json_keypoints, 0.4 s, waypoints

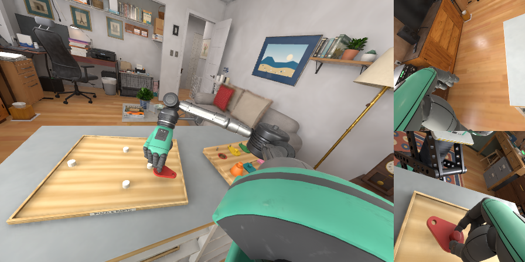R 415 -319 72, 1 0 -100, -49 87 0, 6, tips 15 31 124, 16 59 125, 7 44 67, -10 40 59, -21 40 54. L 447 220 385, 0 0 -100, -100 0 0, 96, tips 15 12 123, 21 -106 124, 4 -106 125, -13 -107 122, -28 -104 102. Base. Head -55 20. Camera 178 -76 415, 43 -77 -47, -79 -57 21
{"right": {"points": [414.5, -318.7, 191.6, 421.5, -329.9, 71.7, 408.9, -307.7, 71.6], "thumb": [14.9, 31.1, 123.9], "index": [15.6, 59.5, 125.1], "middle": [6.6, 43.8, 66.6], "ring": [-9.6, 40.4, 58.8], "little": [-21.4, 40.3, 53.8]}, "left": {"points": [447.7, 220.1, 505.3, 389.5, 220.0, 385.4, 505.5, 220.1, 385.1], "thumb": [15.1, 12.0, 123.1], "index": [21.1, -105.7, 124.2], "middle": [4.0, -106.2, 125.3], "ring": [-12.5, -106.9, 121.5], "little": [-28.1, -104.4, 102.2]}, "base": [0.0, 0.0, 0.000], "head": [-0.964, 0.354]}

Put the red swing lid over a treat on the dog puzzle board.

{"right": {"points": [434.6, -372.6, 208.6, 434.2, -382.4, 88.6, 437.3, -362.6, 88.7], "thumb": [16.2, 40.7, 121.2], "index": [17.0, 50.5, 122.1], "middle": [6.7, 44.8, 63.5], "ring": [-9.7, 41.0, 57.6], "little": [-21.4, 41.3, 51.7]}, "left": {"points": [447.3, 219.6, 505.7, 389.2, 219.7, 385.8, 505.2, 219.8, 385.7]}, "base": [0.2, 0.1, 0.000]}
